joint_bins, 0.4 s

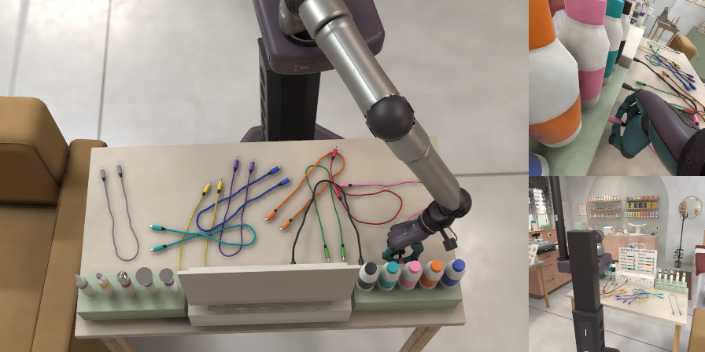R joints -15 94 27 60 99 -71 4, 574 136 830, 33 -7 -94, -19 -98 0, 2, tips 17 34 107, 18 57 108, 7 45 63, -10 43 56, -22 42 51. Torso joints 914. Base. Camera 1097 -319 2581, -44 8 -90, 22 98 -1

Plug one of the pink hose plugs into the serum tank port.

128 128 128 128 128 128 128 40 129 120 129 127 137 128 128 127 134 128 128 131 128 125 130 128 128 128 128
